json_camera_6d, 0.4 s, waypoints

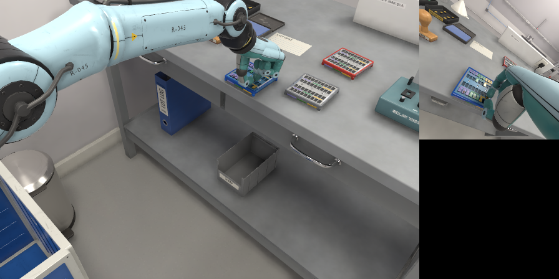R 115 -145 951, 2 70 71, 77 -46 43, 0, tips 21 42 128, 23 66 130, 8 54 75, -12 51 67, -26 49 61. Camera 594, 0 -71 -70
{"arm": {"position": [0.115, -0.145, 0.951], "rotation": [-0.635, -0.540, 0.552, 0.772, -0.465, 0.434], "gripper": 0.000, "thumb": [0.021, 0.042, 0.128], "index": [0.023, 0.066, 0.130], "middle": [0.008, 0.054, 0.075], "ring": [-0.012, 0.051, 0.067], "little": [-0.026, 0.049, 0.061]}}

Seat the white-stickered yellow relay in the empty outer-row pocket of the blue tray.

{"arm": {"position": [0.114, -0.143, 0.952], "rotation": [-0.639, -0.540, 0.547, 0.769, -0.461, 0.442], "gripper": 0.000, "thumb": [0.022, 0.048, 0.125], "index": [0.023, 0.060, 0.127], "middle": [0.008, 0.054, 0.075], "ring": [-0.012, 0.051, 0.066], "little": [-0.025, 0.049, 0.061]}}
